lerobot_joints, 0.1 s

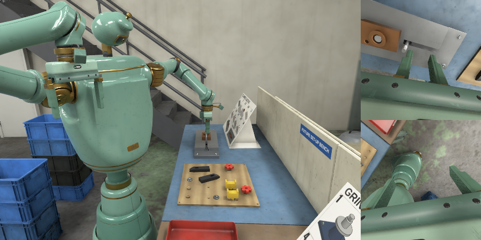R joints 141 65 -106 122 -105 129 -168, 328 -292 450, 0 0 -100, 0 -100 0, 110. L joints 78 117 -111 120 95 -65 62, 165 538 119, 0 0 -100, 62 -78 0, 32. Torso joints 401. Base. Camera 925 -583 588, -63 72 -28, 76 64 -4
{"right_j1.pos": 141.4, "right_j2.pos": 65.3, "right_j3.pos": -105.7, "right_j4.pos": 122.4, "right_j5.pos": -105.4, "right_j6.pos": 128.9, "right_j7.pos": -168.3, "right_grip.pos": 100, "left_j1.pos": 77.9, "left_j2.pos": 117.5, "left_j3.pos": -111.1, "left_j4.pos": 120.4, "left_j5.pos": 94.7, "left_j6.pos": -65.0, "left_j7.pos": 61.6, "left_grip.pos": 29, "t1.pos": 401.1, "forward.pos": 0.0, "left.pos": 0.0, "turn_left.pos": 0.0}

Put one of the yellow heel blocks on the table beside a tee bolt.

{"right_j1.pos": 141.5, "right_j2.pos": 65.3, "right_j3.pos": -105.6, "right_j4.pos": 122.3, "right_j5.pos": -105.4, "right_j6.pos": 129.1, "right_j7.pos": -168.5, "right_grip.pos": 100, "left_j1.pos": 77.6, "left_j2.pos": 109.9, "left_j3.pos": -109.7, "left_j4.pos": 123.1, "left_j5.pos": 92.6, "left_j6.pos": -67.4, "left_j7.pos": 73.1, "left_grip.pos": 29, "t1.pos": 400.3, "forward.pos": 0.2, "left.pos": 0.0, "turn_left.pos": 0.0}
